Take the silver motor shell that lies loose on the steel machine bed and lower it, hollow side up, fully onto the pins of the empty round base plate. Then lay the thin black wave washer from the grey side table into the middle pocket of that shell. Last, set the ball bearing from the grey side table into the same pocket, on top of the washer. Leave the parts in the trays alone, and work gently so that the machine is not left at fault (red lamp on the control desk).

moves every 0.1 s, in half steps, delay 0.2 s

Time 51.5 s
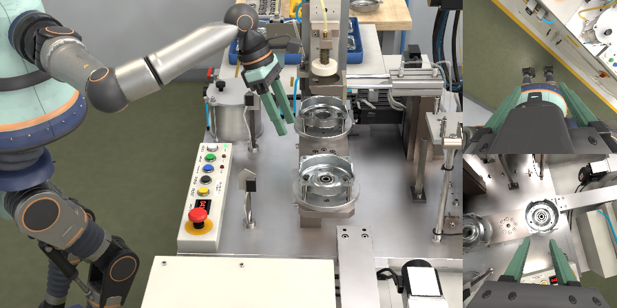C533 R517670542534593485460500409040e432640534 L409633671500600500563500422080e364598721

hold
hold
hold
hold
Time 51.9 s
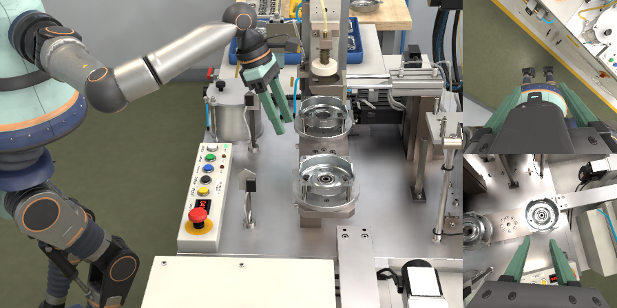C533 R517670542534593485460500409040e432640534 L409633671500600500563500422080e364598721

hold
hold
hold
hold
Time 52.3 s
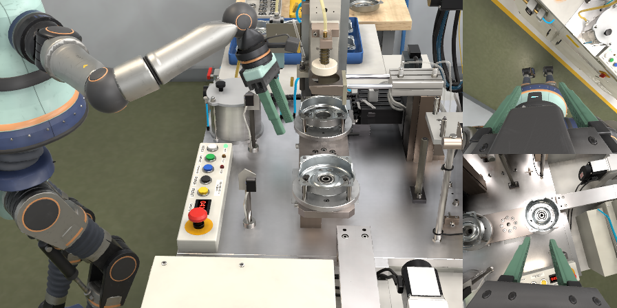C533 R517670542534593485460500409040e432640534 L409633671500600500563500422080e364598721

done
